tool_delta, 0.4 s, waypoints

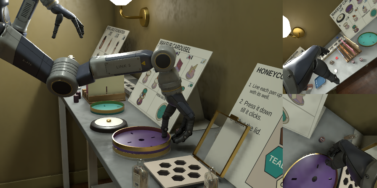R 86 392 1014, -37 93 -7, 91 38 17, 16, tips 15 31 125, 21 62 125, 4 62 126, -12 63 122, -28 65 109. L -322 158 1610, 0 100 0, -98 0 -22, 96, tips 15 12 123, 21 -106 124, 4 -106 125, -13 -107 122, -28 -104 102. Base. Camera 431, 0 25 97, 100 0 0

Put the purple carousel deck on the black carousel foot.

R500500500500500500487t500507500i500493500m500493500r500493500l500494500 L500500500500500500500
